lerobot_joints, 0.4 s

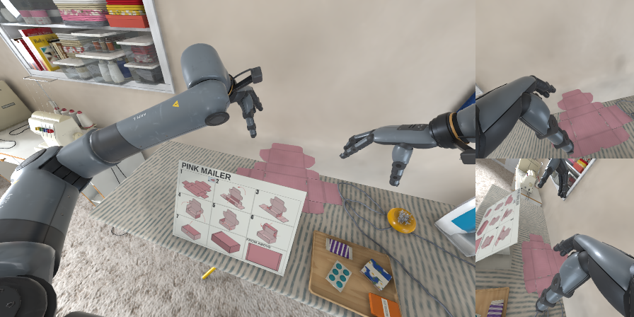R joints 60 112 -49 130 119 -47 -11, 489 -265 1267, 4 2 -100, 70 71 5, 96, tips 17 -13 122, 29 106 123, 6 107 125, -18 107 121. L joints 60 55 -40 123 54 -78 80, 581 33 1319, 10 -41 -91, -99 -1 -11, 96, tips 17 13 122, 29 -106 123, 6 -107 125, -18 -107 121. Torso joints 814. Base. Head 9 42. Camera 133 13 1575, 73 11 -67, 15 -99 0
{"right_j1.pos": 60.2, "right_j2.pos": 112.3, "right_j3.pos": -48.6, "right_j4.pos": 130.4, "right_j5.pos": 119.3, "right_j6.pos": -47.4, "right_j7.pos": -10.9, "right_grip.pos": 100, "right_thumb_x.pos": 16.9, "right_thumb_y.pos": -12.8, "right_thumb_z.pos": 121.9, "right_index_x.pos": 29.1, "right_index_y.pos": 106.0, "right_index_z.pos": 123.5, "right_middle_x.pos": 5.6, "right_middle_y.pos": 107.1, "right_middle_z.pos": 124.6, "right_ring_x.pos": -18.0, "right_ring_y.pos": 106.9, "right_ring_z.pos": 121.0, "left_j1.pos": 60.4, "left_j2.pos": 54.5, "left_j3.pos": -39.7, "left_j4.pos": 123.2, "left_j5.pos": 53.7, "left_j6.pos": -78.4, "left_j7.pos": 80.3, "left_grip.pos": 100, "left_thumb_x.pos": 16.9, "left_thumb_y.pos": 12.6, "left_thumb_z.pos": 122.0, "left_index_x.pos": 29.1, "left_index_y.pos": -106.0, "left_index_z.pos": 123.5, "left_middle_x.pos": 5.6, "left_middle_y.pos": -107.0, "left_middle_z.pos": 124.6, "left_ring_x.pos": -18.0, "left_ring_y.pos": -107.0, "left_ring_z.pos": 121.0, "t1.pos": 813.9, "forward.pos": 0.0, "left.pos": 0.0, "turn_left.pos": 0.0, "pan.pos": 8.8, "tilt.pos": 42.4}

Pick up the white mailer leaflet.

{"right_j1.pos": 60.3, "right_j2.pos": 112.3, "right_j3.pos": -48.5, "right_j4.pos": 130.3, "right_j5.pos": 119.4, "right_j6.pos": -47.6, "right_j7.pos": -10.9, "right_grip.pos": 100, "right_thumb_x.pos": 16.8, "right_thumb_y.pos": -12.7, "right_thumb_z.pos": 121.9, "right_index_x.pos": 29.1, "right_index_y.pos": 105.9, "right_index_z.pos": 123.5, "right_middle_x.pos": 5.6, "right_middle_y.pos": 107.0, "right_middle_z.pos": 124.6, "right_ring_x.pos": -18.0, "right_ring_y.pos": 106.8, "right_ring_z.pos": 121.1, "left_j1.pos": 62.7, "left_j2.pos": 49.0, "left_j3.pos": -40.3, "left_j4.pos": 119.5, "left_j5.pos": 59.8, "left_j6.pos": -93.9, "left_j7.pos": 68.5, "left_grip.pos": 100, "left_thumb_x.pos": 16.8, "left_thumb_y.pos": 12.6, "left_thumb_z.pos": 122.0, "left_index_x.pos": 29.1, "left_index_y.pos": -106.0, "left_index_z.pos": 123.5, "left_middle_x.pos": 5.6, "left_middle_y.pos": -106.9, "left_middle_z.pos": 124.6, "left_ring_x.pos": -18.0, "left_ring_y.pos": -107.0, "left_ring_z.pos": 121.0, "t1.pos": 813.0, "forward.pos": 0.0, "left.pos": 0.0, "turn_left.pos": 0.0, "pan.pos": 8.8, "tilt.pos": 42.4}
